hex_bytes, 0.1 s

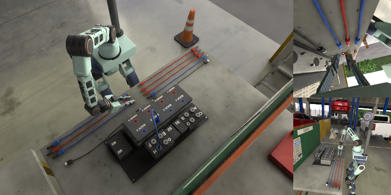R -123 1096 607, 63 60 50, -62 0 78, 25. Base. Camera 1161, -1 87 50, 100 1 0

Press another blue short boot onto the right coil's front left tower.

83B7FF8327F58007F8D27800800800
